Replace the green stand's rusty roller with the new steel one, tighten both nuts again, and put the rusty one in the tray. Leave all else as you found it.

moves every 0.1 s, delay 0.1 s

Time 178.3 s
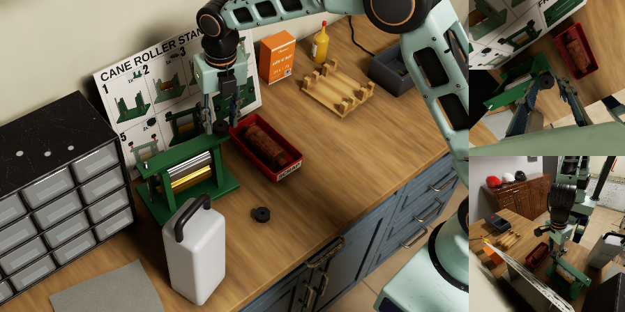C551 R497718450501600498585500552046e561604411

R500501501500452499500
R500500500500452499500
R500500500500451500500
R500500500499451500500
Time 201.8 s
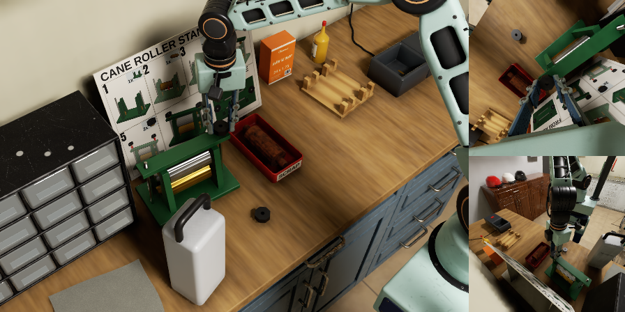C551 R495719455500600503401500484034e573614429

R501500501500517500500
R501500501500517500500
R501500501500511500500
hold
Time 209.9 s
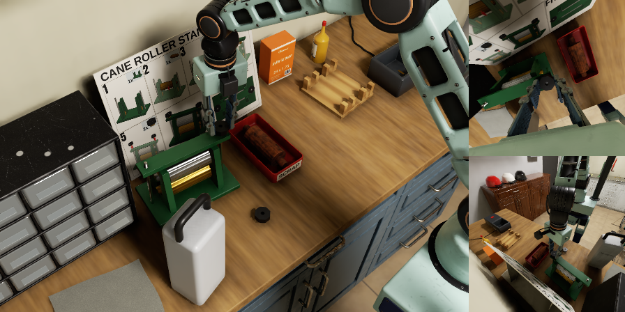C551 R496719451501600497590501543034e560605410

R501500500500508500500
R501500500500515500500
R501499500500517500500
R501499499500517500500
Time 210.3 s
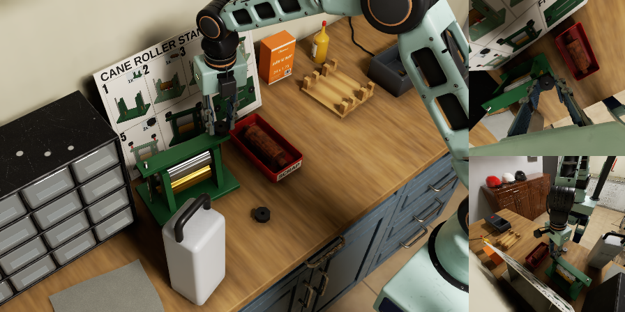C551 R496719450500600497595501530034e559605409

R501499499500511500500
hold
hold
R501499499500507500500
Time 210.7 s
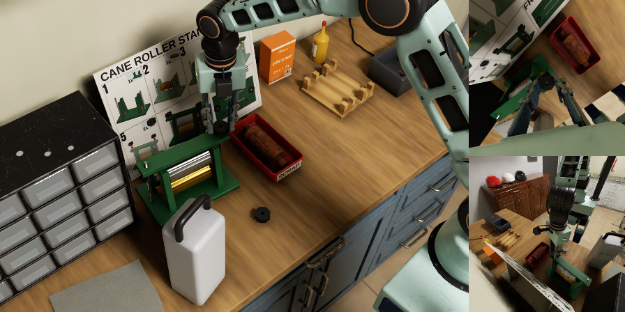C551 R496719450500600497598501517034e559604408

R501499499500515500500
R501499499500518500500
R500499499500516500500
R500500499500510500500
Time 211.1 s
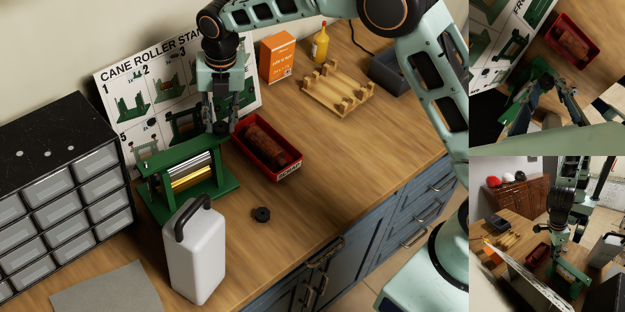C551 R496719450499600497600501498034e558604407

R500500499500504500500
hold
hold
R500499499499508500500
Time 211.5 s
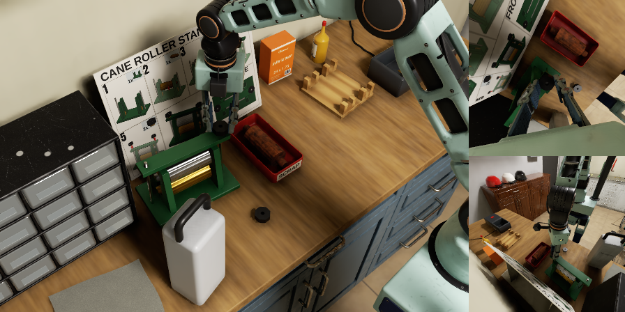C551 R495719450499600497600501492034e557604407

R501499499499515500500
R501499499500517500500
R500499499500516500500
R500499499500511500500
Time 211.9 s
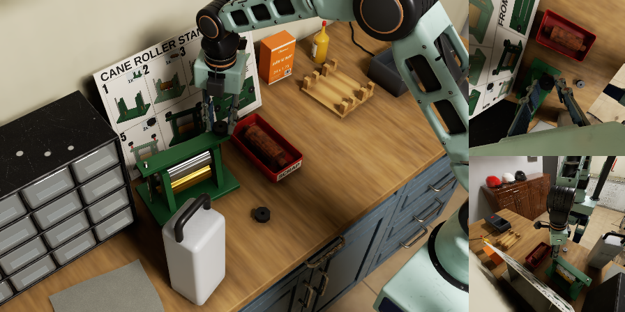C551 R495719450499600497596501472034e556604405

hold
hold
R500499499500507500500
R500499499500514500500
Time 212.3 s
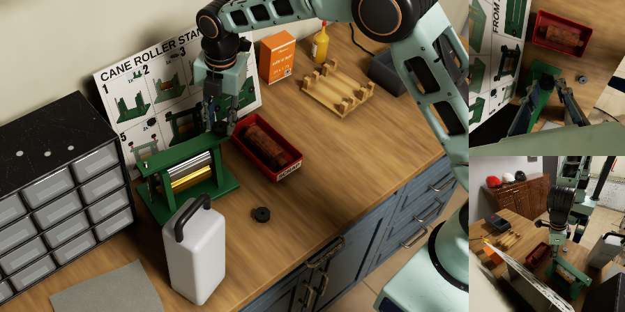C551 R495719450498600498592501462034e556604404

R500500499500517500500
R500500499500517500500e499500500
R500500499500511500500
hold
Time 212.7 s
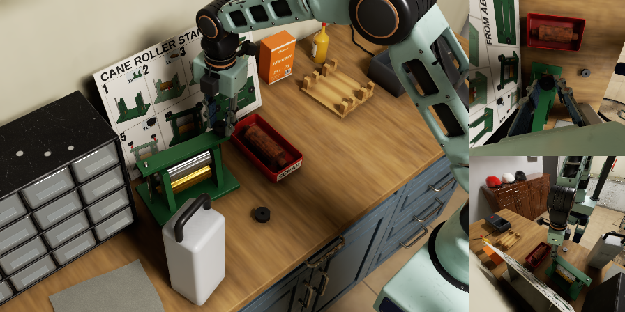C551 R494719451498600498583501444034e555604404

hold
R500500499499507500500
R500500499499514500500
R500500499500517500500
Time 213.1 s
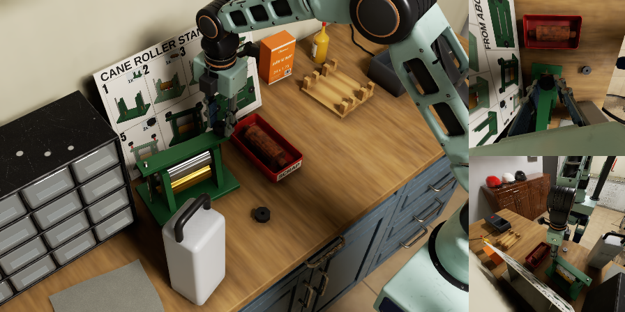C551 R494719451498600498578501437034e555604403

R500500499500517500500
R500500499500511500500
hold
hold
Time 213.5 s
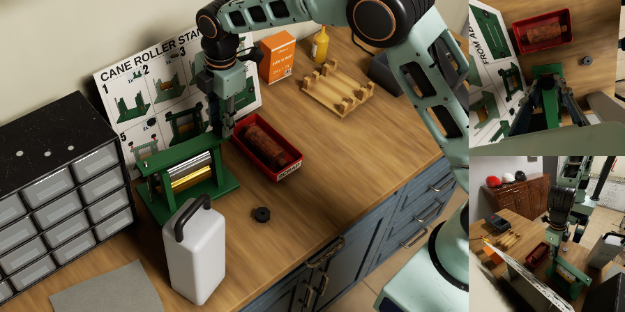C551 R494719451497600499564501423034e554604402

R500500499500507500500
R500500499499514500500
R500500499500517500500
R500500499500517500500
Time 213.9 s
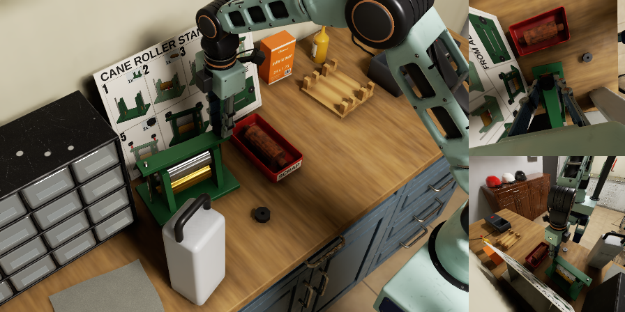C551 R494719451497600499551501414034e553604401

R500500499500511500500
hold
hold
R500500499500507500500
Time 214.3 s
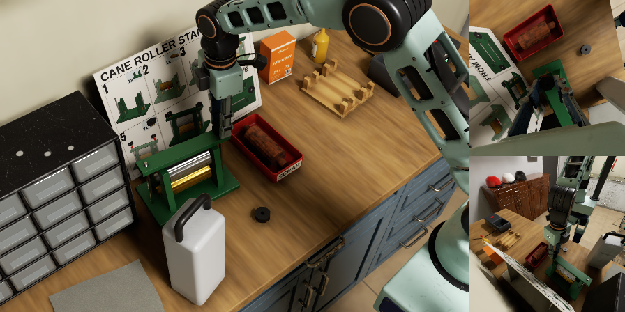C551 R494719451497600499542501409034e552604400

R500500499500514500500
R500500499500517500500
R500500499500516500500
R500500499500510500500
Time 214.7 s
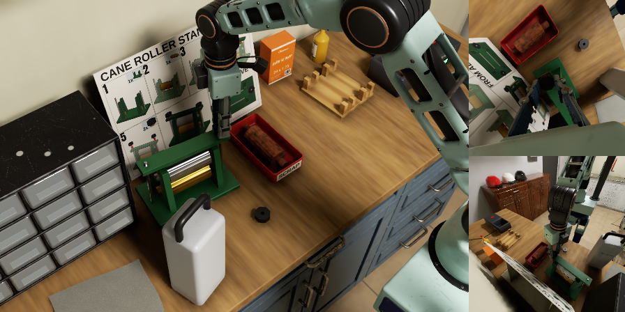C551 R493719452497600500521501402034e551605399

hold
hold
hold
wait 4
R500499499499491500500
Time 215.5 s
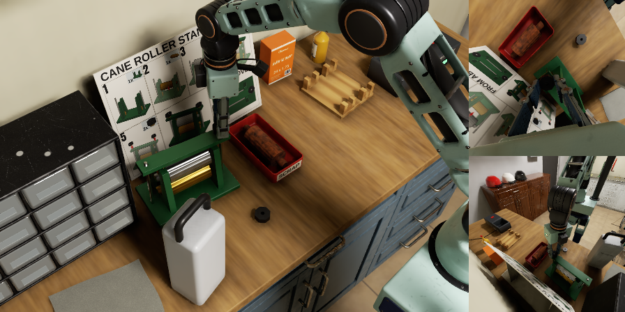C551 R493719452497600500518501402034e551605399

R500499499499480500500
R500499499500467500500
R500499499499458500500
R500500499499453500500
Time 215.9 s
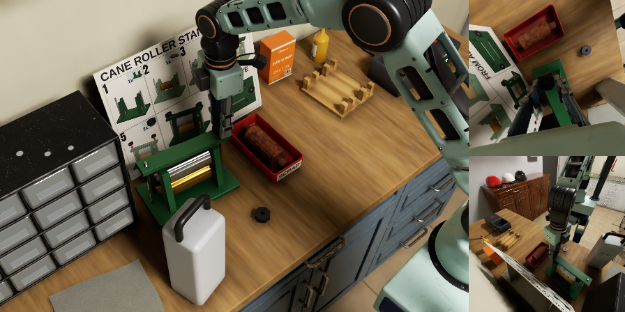C551 R494719451497600499565501424034e553604401

R500500499499452500500
R500500499499453500500
R500499499499453500500
R501499499500453500500
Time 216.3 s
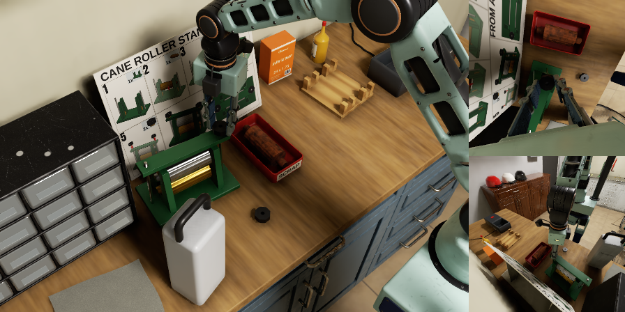C551 R495719450499600497597501475034e557604406

R501499499500452500500
R501499499499452499500
R501499499500453499500e510503514
R501499499500452499500
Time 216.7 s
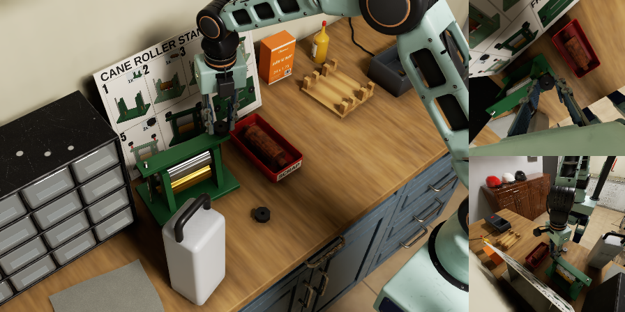C551 R496719451501600498590501543034e560605410

R501499499500452499500
R501499499500453499500
R501499499500453499500
R501499499500453499500
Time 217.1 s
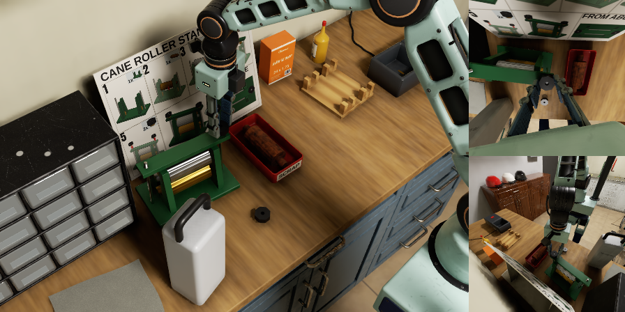C551 R497719452502600499541500591034e564606415

R501499500500455499500
R501499500500462499500
R502499500500473499500
R502499500500485499500
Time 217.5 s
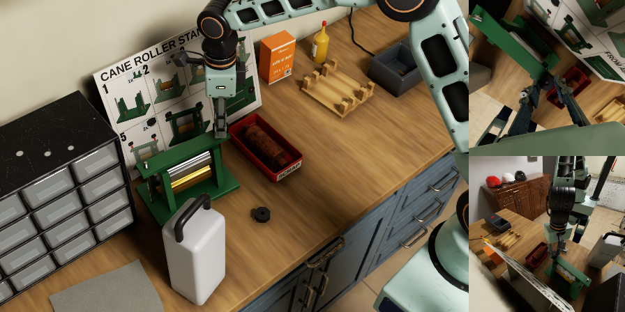C551 R498719453503600500484500599034e566607419

hold
hold
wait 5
R502499500500500499518
hold
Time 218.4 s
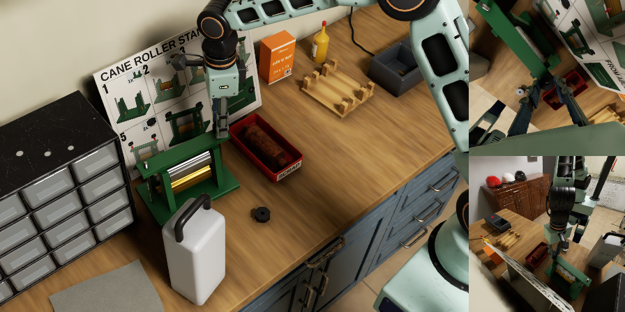C551 R498719453503600500482500598035e567607419

hold
hold
hold
hold
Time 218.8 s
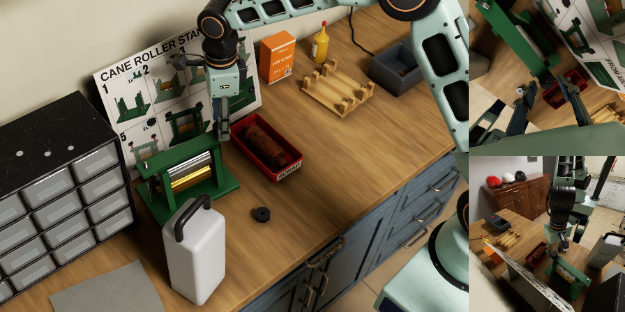C551 R498719453504600500482501598052e567608419

R500496500
R500491500
R499486500
R500484499
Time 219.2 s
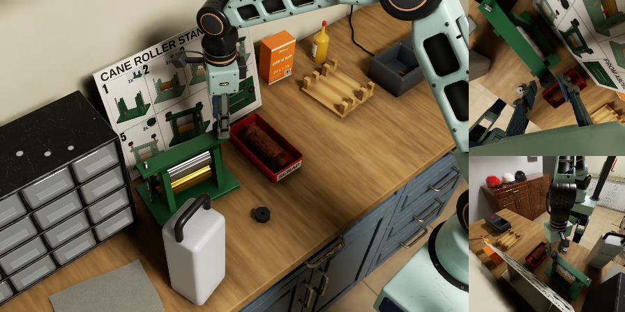C551 R498715453504600500482500598052e567606418

R504484494500494500500
R510486487500488500500
R514495482500485500500
R515504479500483500500
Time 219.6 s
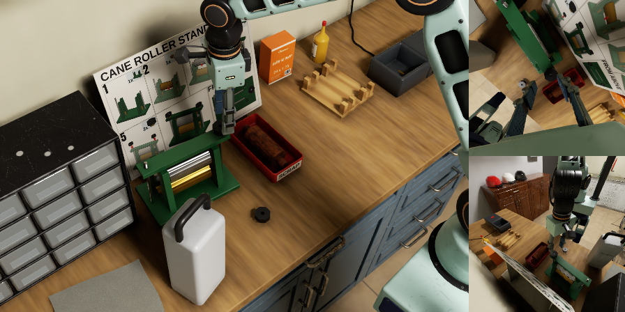C551 R502711447503600501465500594052e572601415

R514508478500483500500
R514508478500483500500
R515510478499482500500
R515513479499482500500
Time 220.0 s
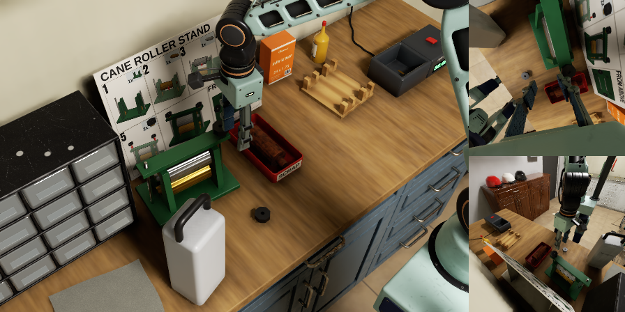C551 R508715438502600502442500581052e576597412

R514516482500483499500
R512517484500483499500
R511519485499482500500
R512521486499482500500e504504507
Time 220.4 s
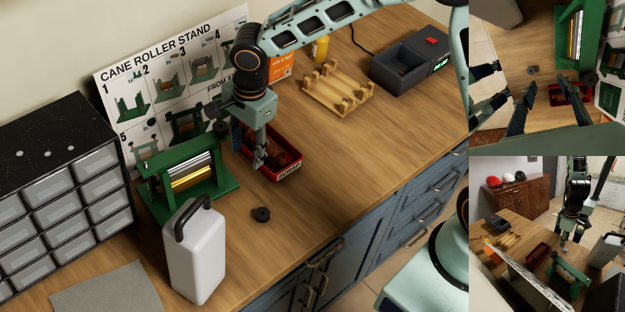C551 R512722432502600502424500565052e578596412

R512521486500483500500e503504507
R511521485500483500500
R511521485500483500500
R511522486500482500500
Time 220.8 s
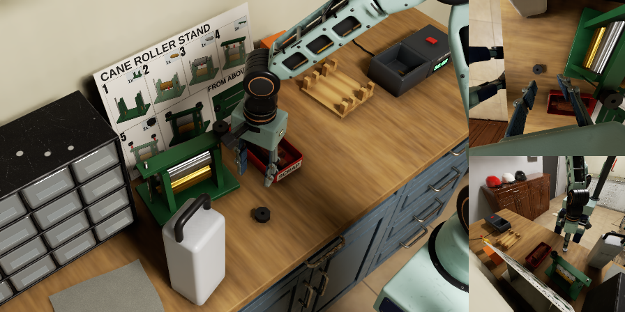C551 R517732426501600503409500541052e579598415

R511522487500482500500
R510523488500483500500
R507525492500483500500
R503526495500484500500
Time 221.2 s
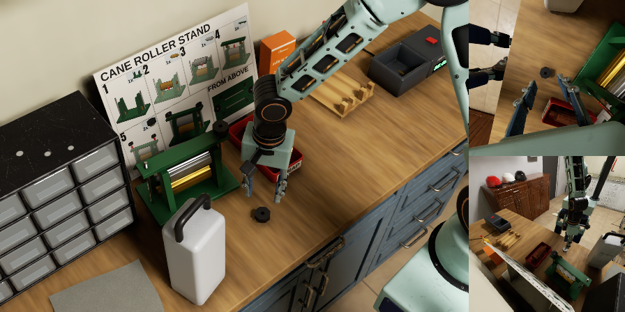C551 R520743422501600503401500515052e576602418

R501524498500489500500
R501519499
R501514499
R500510500
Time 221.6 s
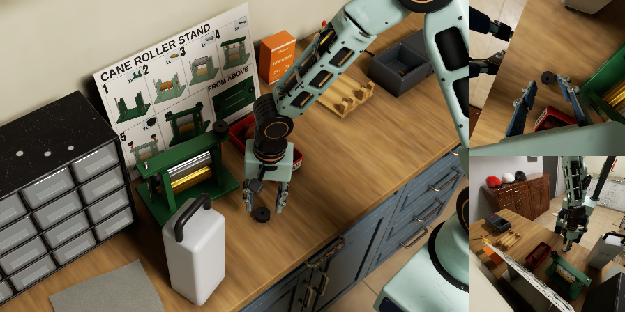C551 R521751421501600503400500509052e571607421

R500505500
hold
R500500500
hold
hold
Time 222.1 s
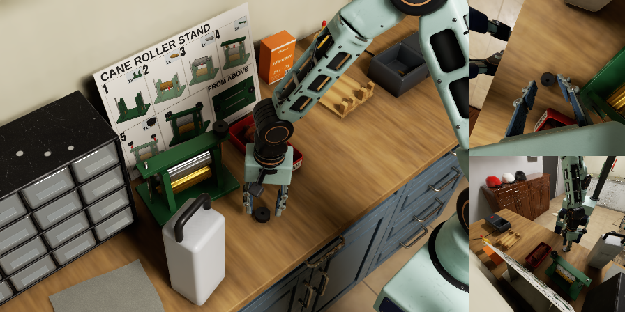C551 R521751421500600503400500509052e570607421

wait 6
R500502500
R500503500
R500505500
R500507500
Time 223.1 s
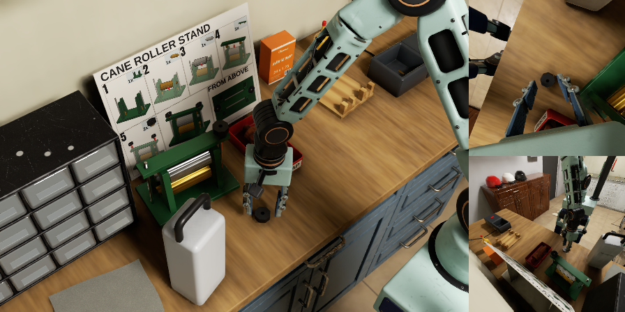C551 R521753421500600503400500509052e570608421

R500508500
R500507501
R499505500
R499504500
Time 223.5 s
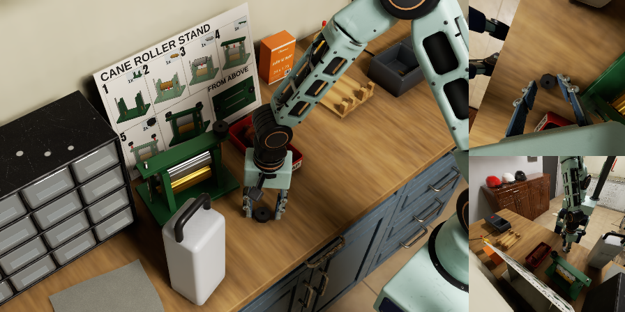C551 R520756421501600503400500509052e568610422

hold
R500501500
hold
hold
R500500500500500500460
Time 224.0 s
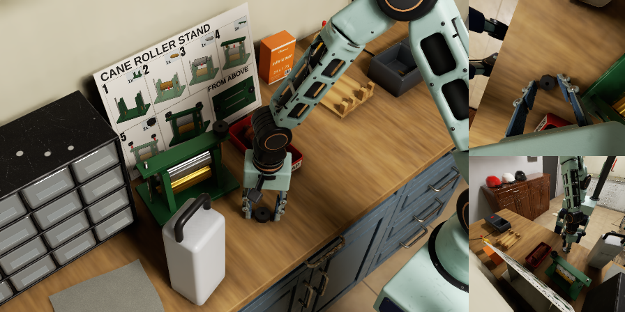C551 R520756421500600503400500509052e567610422

R500500500500500500460
R500500500500500500460
R500500500500500500460
R500500500500500500465
